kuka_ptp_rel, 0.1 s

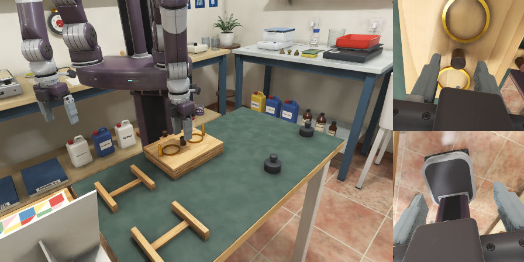R joints -14 10 35 118 0 17 14, 328 -121 160, 0 0 -100, 0 -100 0, 94. L joints 28 31 27 140 -1 -18 -59, 226 276 88, 0 0 -100, -53 -85 0, 48. Torso joints 766. Base. Camera 904 550 490, -84 -28 -48, -29 96 -5

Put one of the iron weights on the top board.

L: PTP_REL {A1 1.35, A2 -0.91, A3 -0.95, A4 0.13, A5 -0.16, A6 1.73, A7 -1.19}
